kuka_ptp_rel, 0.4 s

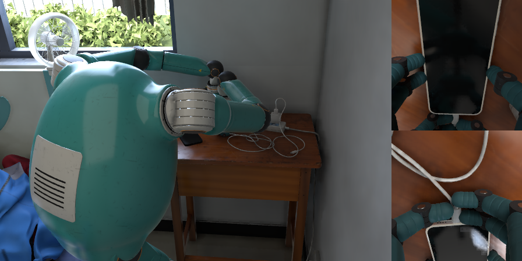R joints 80 23 -50 70 -122 95 82, 549 -33 745, -1 1 -100, -89 46 2, 1, tips 0 -12 128, 12 3 129, -12 9 132. L joints 99 29 -82 60 -93 77 26, 589 49 761, 0 1 -100, 89 -45 -1, 69, tips 0 43 145, 12 -43 146, -12 -43 146. Torso joints 421. Base. Camera -654 -791 1585, 69 53 -50, 58 -81 -5

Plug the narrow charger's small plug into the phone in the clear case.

R: PTP_REL {A1 0.67, A2 0.31, A3 -1.12, A4 -0.92, A5 1.05, A6 -0.98, A7 -7.27}
R: GRIP(0.0)
L: PTP_REL {A1 0.00, A2 -0.04, A3 0.00, A4 -0.09, A5 0.01, A6 0.01, A7 -0.05}
L: GRIP(53.7)
